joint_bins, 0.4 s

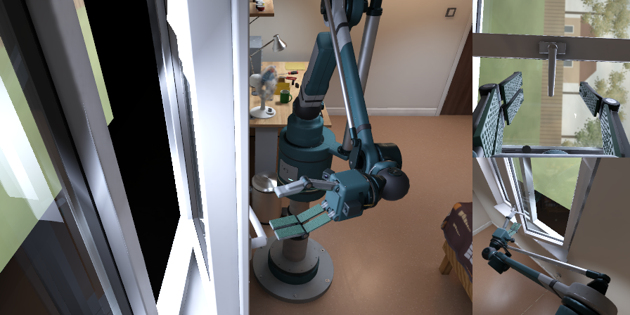R joints -52 30 125 -90 76 -1, 827 541 1467, 91 -41 0, 1 1 100, 110. Torso joints 319. Camera 1288 915 2032, -54 -62 -57, -75 66 -2

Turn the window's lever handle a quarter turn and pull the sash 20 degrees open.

117 126 129 128 140 128 186 128
